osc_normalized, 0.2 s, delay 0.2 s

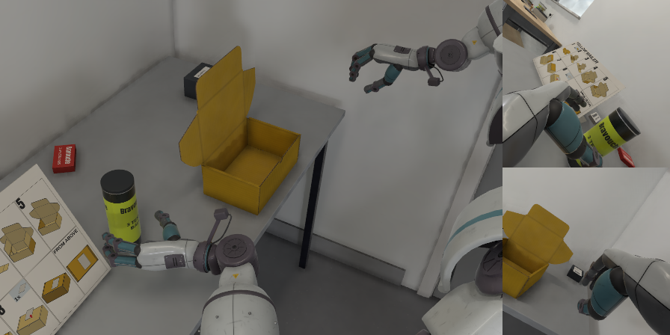R 514 -570 1025, 51 1 -86, 86 2 51, 31, tips 21 32 153, 30 84 155, 6 84 154. L 780 133 928, 89 -40 -21, -41 -91 0, 106, tips 21 5 153, 30 -121 154, 6 -121 154. Base. Camera 205 752 1810, 33 -69 -65, -88 -47 4

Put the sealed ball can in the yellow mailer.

[0.000, 0.000, 0.000, 0.000, 0.000, 0.000, 0.47, 0.000, 0.000, 0.000, 0.000, 0.000, 0.000, 0.000, 0.000, 0.000, 0.086, -0.051, -0.023, 0.000, 0.000, 0.000, -0.79, 0.000, 0.000, 0.000, 0.000, 0.000, 0.000, 0.000, 0.000, 0.000, 0.000, 0.000, 0.000]
